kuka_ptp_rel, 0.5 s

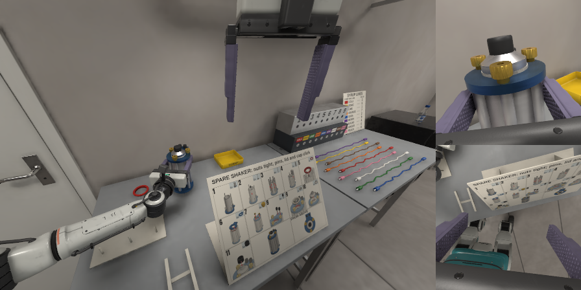R joints 134 18 -93 67 -53 115 -124, 429 -107 453, 0 0 -100, 0 -100 0, 128. L joints 56 33 -77 87 -33 -46 -80, 729 143 158, 99 -12 -3, -12 -99 0, 84. Torso joints 400. Base. Camera 163 -3 536, 87 -4 -49, -4 -100 0

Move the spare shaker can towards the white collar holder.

R: PTP_REL {A1 -0.05, A2 -0.03, A3 -0.02, A4 -0.09, A5 -0.04, A6 0.00, A7 -0.08}
L: PTP_REL {A1 -5.38, A2 12.08, A3 5.15, A4 7.49, A5 -18.46, A6 26.64, A7 16.70}
L: GRIP(74.0)
